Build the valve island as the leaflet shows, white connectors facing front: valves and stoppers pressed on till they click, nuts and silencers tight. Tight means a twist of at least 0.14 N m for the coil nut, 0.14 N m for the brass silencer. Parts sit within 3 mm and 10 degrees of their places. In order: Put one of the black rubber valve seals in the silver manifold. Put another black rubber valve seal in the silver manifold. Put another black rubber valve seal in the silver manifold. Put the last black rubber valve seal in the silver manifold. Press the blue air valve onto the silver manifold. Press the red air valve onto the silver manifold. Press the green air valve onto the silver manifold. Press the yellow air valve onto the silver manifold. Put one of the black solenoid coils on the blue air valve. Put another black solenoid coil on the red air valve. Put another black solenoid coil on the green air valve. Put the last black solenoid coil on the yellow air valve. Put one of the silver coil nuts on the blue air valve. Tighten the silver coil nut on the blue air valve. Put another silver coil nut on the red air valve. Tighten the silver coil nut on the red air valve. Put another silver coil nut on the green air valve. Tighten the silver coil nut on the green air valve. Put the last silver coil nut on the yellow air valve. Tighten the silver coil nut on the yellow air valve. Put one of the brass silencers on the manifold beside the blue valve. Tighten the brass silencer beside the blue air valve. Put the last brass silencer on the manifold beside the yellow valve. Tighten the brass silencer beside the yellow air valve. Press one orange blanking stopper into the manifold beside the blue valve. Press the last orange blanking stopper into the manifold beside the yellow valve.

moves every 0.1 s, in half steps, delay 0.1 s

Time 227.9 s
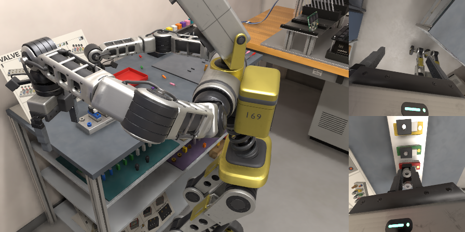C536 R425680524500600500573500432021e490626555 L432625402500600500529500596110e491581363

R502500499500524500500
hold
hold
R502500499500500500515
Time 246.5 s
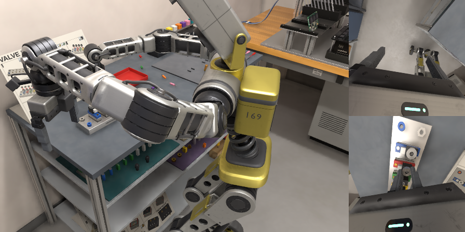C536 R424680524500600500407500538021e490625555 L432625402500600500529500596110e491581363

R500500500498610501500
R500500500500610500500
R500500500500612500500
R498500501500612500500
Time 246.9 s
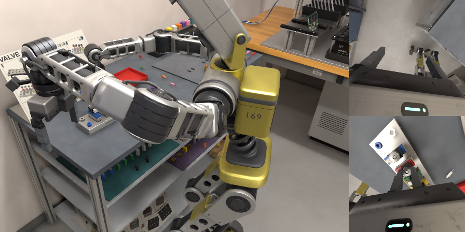C536 R424680524500600500476500597021e490626555 L432625402500600500529500596110e491581363

R498500501500610500500
R498500501500610500500
R498500501500610500500
R498500501500610500500e503496501
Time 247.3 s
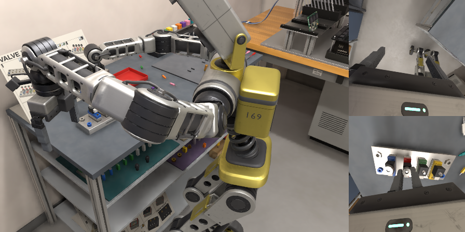C536 R425680524500600500548500588021e490626555 L432625402500600500529500596110e491581363

R498500501501610502500
R500500500501610502500
R500500500500610500500
R500500500498610501500
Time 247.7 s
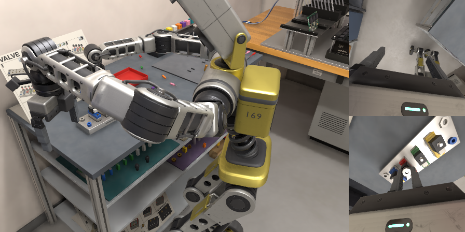C536 R425680524500600500597500523021e490626555 L432625402500600500529500596110e491581362

R500500500500610500500
R500500500500610500500
R500500500500586500500
R500500500500542500500
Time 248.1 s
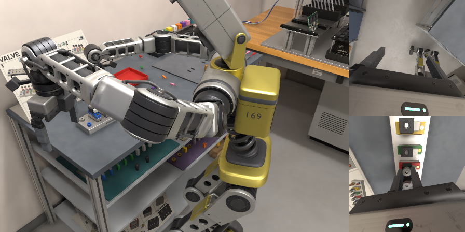C536 R424680524500600500577500436021e490627555 L432625402500600500529500596110e491581362

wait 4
R501500502
R503500501
hold
hold
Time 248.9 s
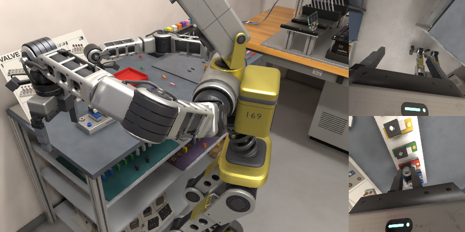C536 R424680524500600500570500428021e490627555 L432625402500600500529500596110e491581362

R503500501500500500514
R503500501500500500508
hold
hold
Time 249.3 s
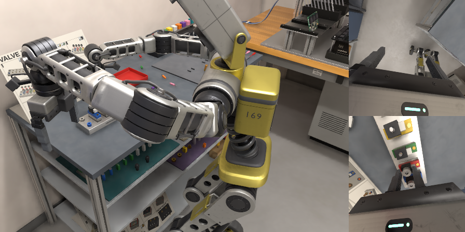C536 R425680524500600500570500428029e490627555 L432625402500600500529500596110e491581362

R498500501500474500500
R500500500500428500500
R500500500500398500500
R500500500500390500500
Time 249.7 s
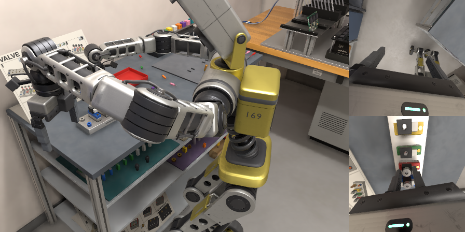C536 R425680524500600500591500458029e490626555 L432625402500600500529500596110e491581362

R499500498500388500500
R499500498500388500500
R500500500501388502500
R500500500501388502500
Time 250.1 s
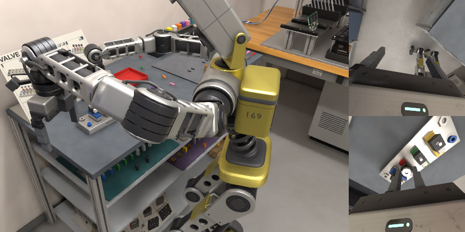C536 R425680524500600500587500550029e490626555 L432625402500600500529500596110e491581362

R498500501500388500500
R498500501500388500500
R500500500500388500500
R501500502500388500500
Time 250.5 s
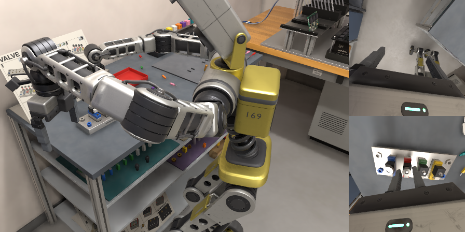C536 R424680524500600500519500598029e490626555 L432625402500600500529500596110e491581362

R500500500500388500500
R500500500500388500500
R500500500500388500500
R500500500500388500500
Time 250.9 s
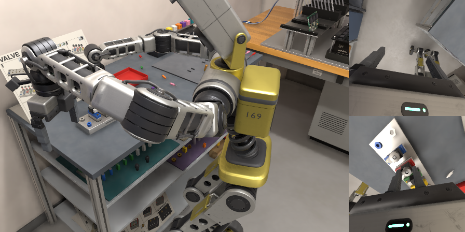C536 R424681524500600500447500585029e490625555 L432625402500600500529500596110e491581362

R500500500501388502500
R500500500501388502500
R500500500500388500500
R500500500502388499500
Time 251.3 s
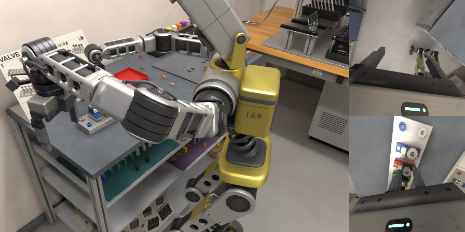C536 R424681524500600500400500505029e490625555 L432625402500600500529500596110e491581362

R500500500502388499500
R500500500500388500500
R500500500500414500500
R500500500500460500500
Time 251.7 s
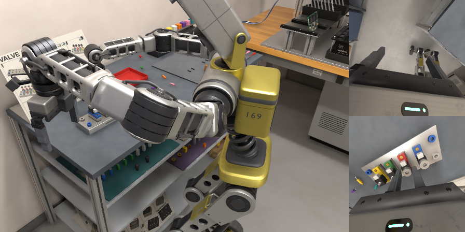C536 R424681524499600500422500437029e490625555 L432625402500600500529500596110e491581362

R500500500500490500485
hold
hold
hold
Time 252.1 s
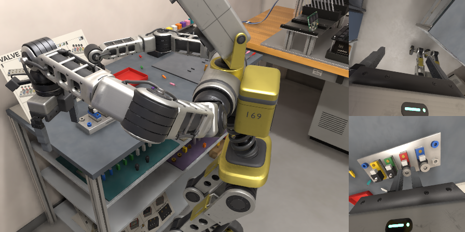C536 R424680524499600500429500430021e490625555 L432625402500600500529500596110e491581362

hold
R500500500499500498492
hold
R500500500500500500500
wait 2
R500500500500546500500
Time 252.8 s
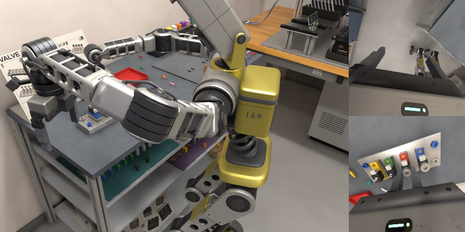C536 R424680524500600500429500430021e490625555 L432625402500600500529500596110e491581362

R500500500500590500500
R500500500500604500500
R500500500500606500500
R500500500500606500500
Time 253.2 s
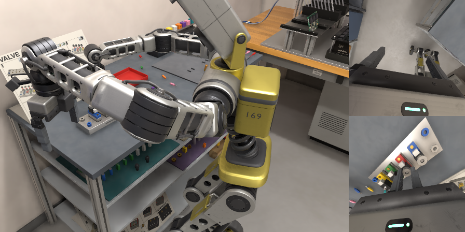C536 R424681524500600500403500476021e490625555 L432625402500600500529500596110e491581362

R500500500500606500500
R500500500500606500500
R501500502500606500500
R501500502500606500500
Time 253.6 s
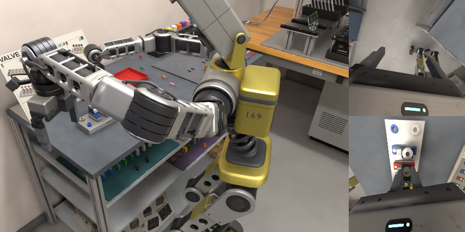C536 R424681524500600500416500554021e490625555 L432625402500600500529500596110e491581362

R501500502500606500500
R501500502500606500500
R501500502500606500500
R503500501500606500500
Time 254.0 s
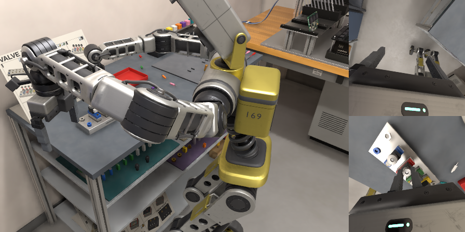C536 R424681524500600500481500598021e490626555 L432625402500600500529500596110e491581362

R502500499500604500500
R501500502500604500500
R501500502500606500500
R501500502500608500500
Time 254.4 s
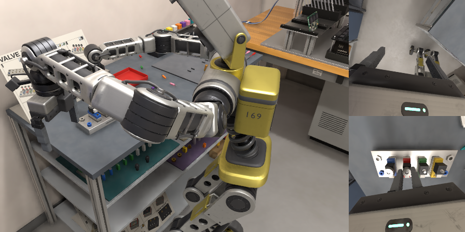C536 R424681524500600500557500582021e490626555 L432625402500600500529500596110e491581362

R500500500500600500500
R502500499500562500504
hold
hold
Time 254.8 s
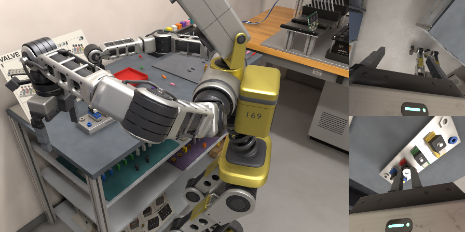C536 R425681524500600500596500529020e490626555 L432625402500600500529500596110e491581362

hold
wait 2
R501500502500544500500
R501500502500582500500
R501500502499560498500
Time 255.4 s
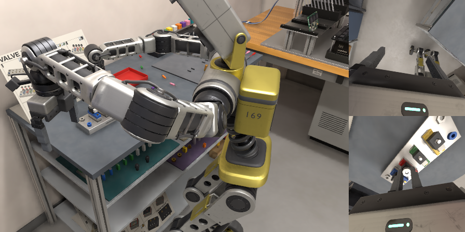C536 R425681524499600500599501515021e490626555 L432625402500600500529500596110e491581362

R502500499499522498500
R501500497500504500500
hold
R502500499500500500515
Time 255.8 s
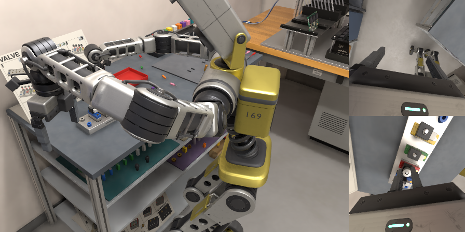C536 R425681524500600500599500488021e490627555 L432625402500600500529500596110e491581362

R502500499500500500509
hold
hold
hold
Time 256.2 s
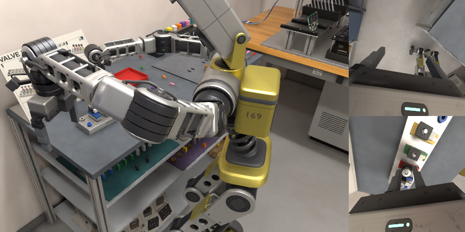C536 R425681524500600500599500488030e490627555 L432625402500600500529500596110e491581362

hold
R499480498
R504460500
R523446512500494500500
R544444531500488500506
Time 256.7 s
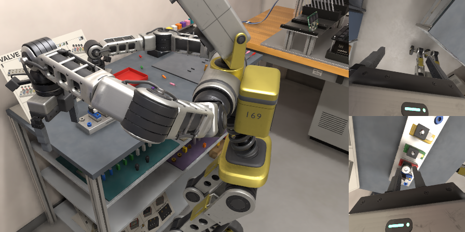C536 R426675525500600500599500489030e490625556 L432625401500600500529500596110e491581362

R565466546500482500500
R578492556500478500500
R584506560499476498500
R585508561499476498500e575502572
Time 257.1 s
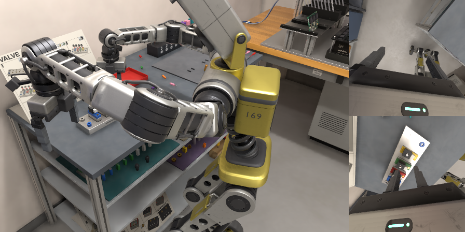C536 R441669535499600500600501503036e500622570 L432625402500600500529500596110e491581362

R584508564499476498500e580500566
R583508567499476498500e586502559
R585508566499476498500
R586508563499476498500
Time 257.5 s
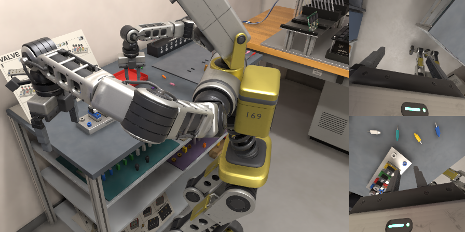C536 R459671550499600500598501521036e518622586 L432625402500600500529500596110e491581362

R587506561499476498500
R588506558502476499500
R587506561502476499500
R585504561499476498500
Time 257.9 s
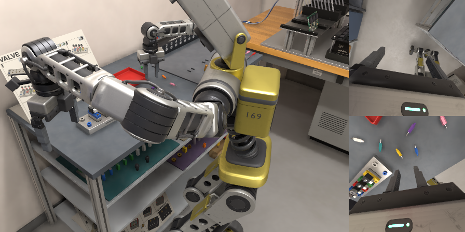C536 R478672564499600500592501539036e540623594 L432625402500600500529500596110e491581362

R584504564499476498500
R582506565500476500500
R584506564500476500500
R583506562501476497500
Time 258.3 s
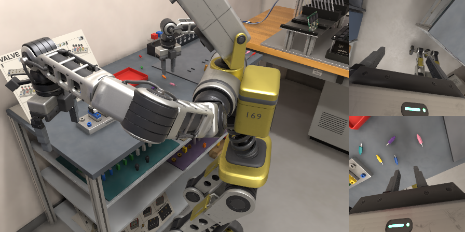C536 R499673580499600500582501557036e570622595 L432625402500600500529500596110e491581362

R585504561501476497500
R586504563500476500500
R586506563500476500500e583494464
R585508561500476500500e573500462
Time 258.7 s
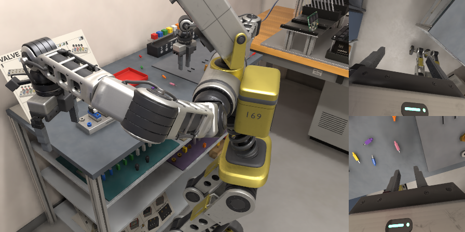C536 R518674594500600500570500571036e590621588 L432625402500600500529500596110e491581362

R585506561500476500500e568502460
R587506561502476499500
R588506562502476499500
R588506562501476497500
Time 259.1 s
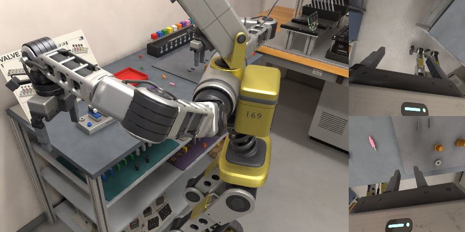C536 R537676608499600500556500583036e603620579 L432625402500600500529500596110e491581362

R585506561499476498500
R580508559500476500500e525500476
R564514548502482499500e517508484
R545522533502488499500e508506492
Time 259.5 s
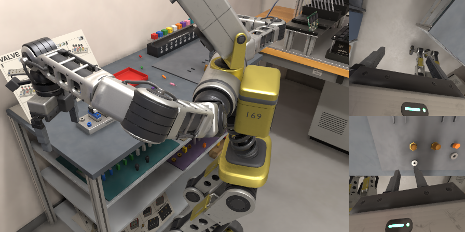C536 R553677620500600500543500590036e608619575 L432625402500600500529500596110e491581362

R522526517500492500500
R507522506
R500512500
hold
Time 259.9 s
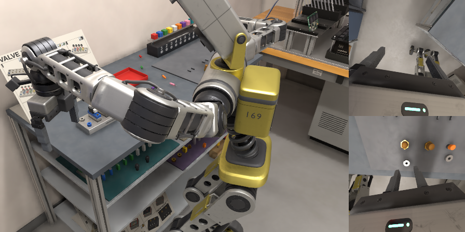C536 R557682623500600500538500592036e609620574 L432625402500600500529500596110e491581362

R500500500
hold
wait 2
R500520500
R502542499
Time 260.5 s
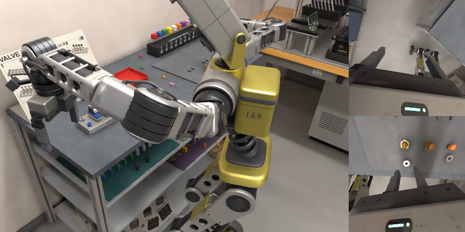C536 R557684623500600500538500592036e609620574 L432625402500600500529500596110e491581362

R502562499
R502572499e494510507
R500558500
R500536500
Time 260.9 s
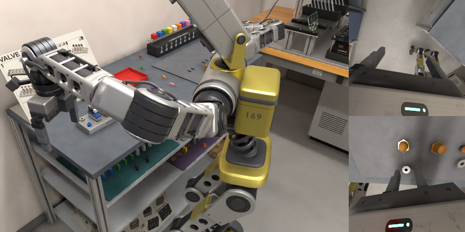C536 R557698623500600500538500592036e607622576 L432625402500600500529500596110e491581363

R502518499
hold
hold
R500506500500502500478
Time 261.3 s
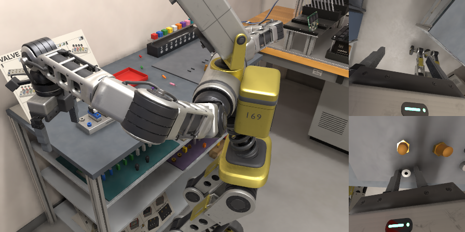C536 R557699623500600500538500592036e607622576 L432625401500600500529500596110e491581363

hold
R500506500500500500500
hold
R502506499500500500493
R502506499500500500504
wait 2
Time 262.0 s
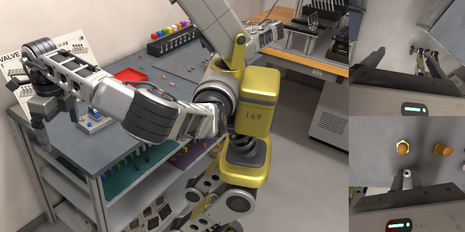C536 R557699623500600500539500592021e607622576 L432625401500600500529500596110e491581363

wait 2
R500486500
R497466497500496500500
R482440488500486500500e508496492
R464426476500472500500e503498497
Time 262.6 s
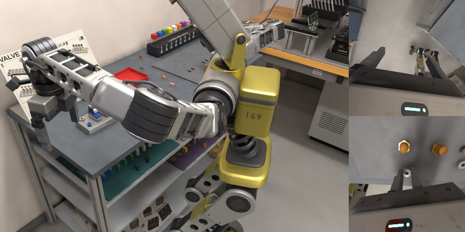C536 R557694623500600500537500593021e608621575 L432625402500600500529500596110e491581363

R440444463500450500500e491498508
R421474449499432498500e475498524
R409488441499424498500e462504534
R409488439500424500500
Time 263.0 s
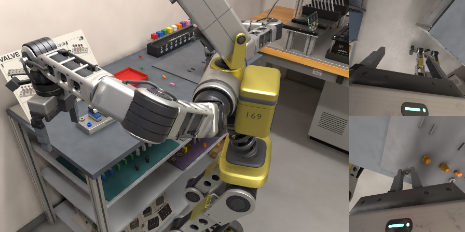C536 R539684611500600500488500599021e604621579 L432625402500600500529500596110e491581362

R410488438498424501500
R412488438498424501500
R412490438500426500500
R414490437500426500500
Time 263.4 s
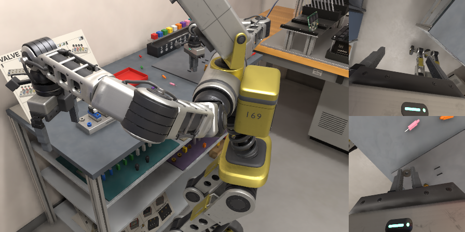C536 R520681597500600501435500576021e591621587 L432625402500600500529500596110e491581362

R416490436498424501500
R416492436498424501500
R415492439500426500500
R416490440500426500500
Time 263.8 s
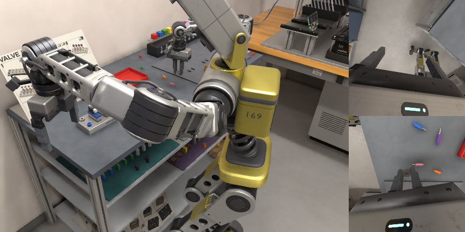C536 R503679584500600500406500534021e578622593 L432625402500600500529500596110e491581362

R414488441500424500500
R413488439500424500500e395498508
R411490440499426503500e395494499
R413490439499426503500e397494492
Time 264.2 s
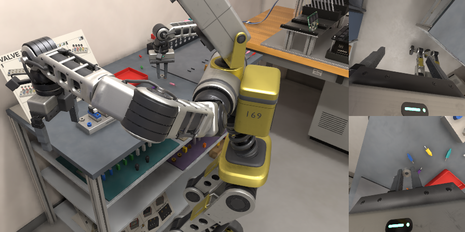C536 R482677569500600500405500470021e549623596 L432625402500600500529500596110e491581362

R413490439500424500500
R412488438500424500500
R412490438500424500500
R413490439501424502500
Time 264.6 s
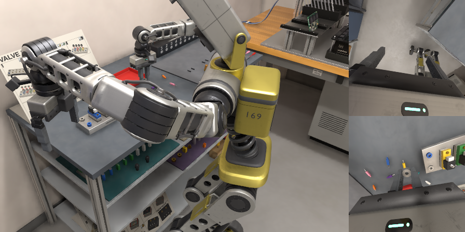C536 R463674555501600500437501422021e526622590 L432625402500600500529500596110e491581362

R412488442499424503500
R410488443499424503500
R409490441501424502500
R414494441501426502500
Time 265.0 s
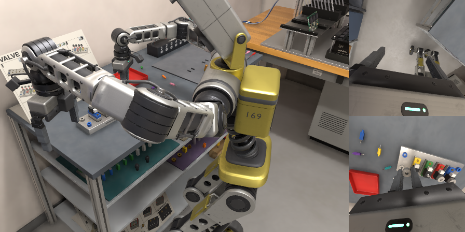C536 R446672543500600500483500401021e511622581 L432625402500600500529500596110e491581362

R430504449500440500500
R450514465501458502500
R475520482501478502500
R492522497
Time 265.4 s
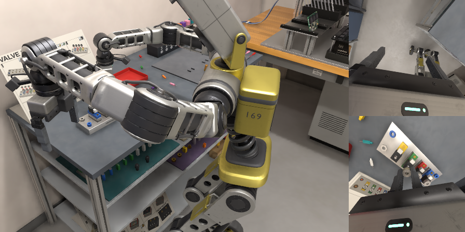C536 R432674533500600500524500403021e496622566 L432625402500600500529500596110e491581362

hold
R501504502
hold
R500500500
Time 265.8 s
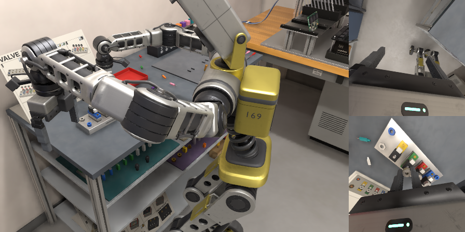C536 R432676533500600500524500403021e496623566 L432625402500600500529500596110e491581362

R500502500
R501512497
R503522497
R504522498
R500518500500508500500
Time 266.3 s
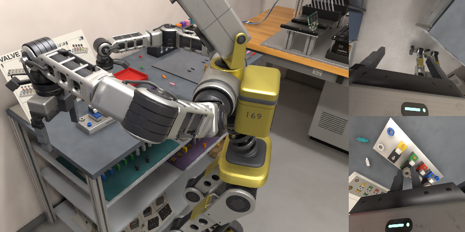C536 R432679532500600500524500403021e496625566 L432625402500600500529500596110e491581362

R500510500500548500500
R500504500500592500500
R500504500500612500500
R500504500500616500500
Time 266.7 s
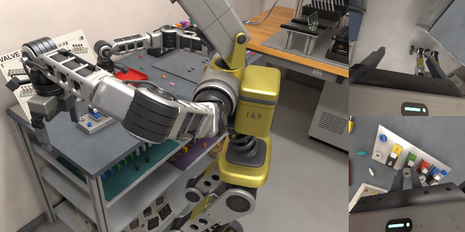C536 R432680532500600500478500402020e496625566 L432625402500600500529500596110e491581362

R500504500498616501500e501498502
R500504500498618501500
R500504500500618500500
R500504500500616500500
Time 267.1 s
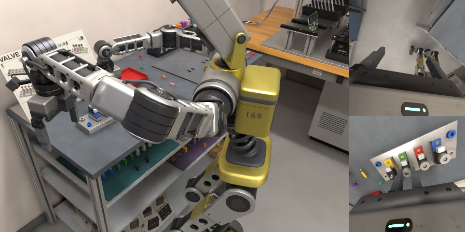C536 R432680532500600500416500446020e496625566 L432625402500600500529500596110e491581362

R500504500500616500500
R500504500500618500500
R500504500500618500500
R502504499500616500500
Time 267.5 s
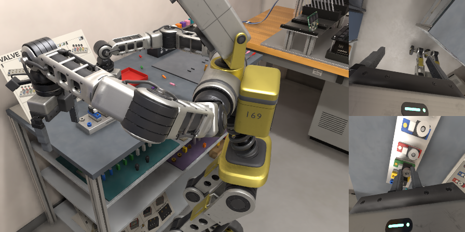C536 R432680533500600500409500541020e496626566 L432625402500600500529500596110e491581362

R502504499500616500500
R503504501500616500500
R503504501500618500500
R503504501500618500500
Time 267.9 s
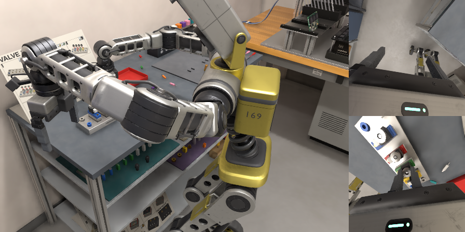C536 R432680533500600500463500593020e496626566 L432625402500600500529500596110e491581362

R503504501500616500500
R502504499500616500500
R502504499500616500500
R504504498499616498500e500500500
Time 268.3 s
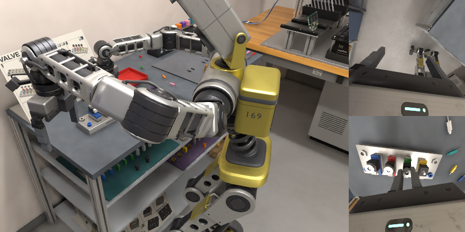C536 R432680533499600500557500582020e496627566 L432625402500600500529500596110e491581362

R504504498499618498500
R504504498500618500500
R504502498500616500500
R504502498497616499500
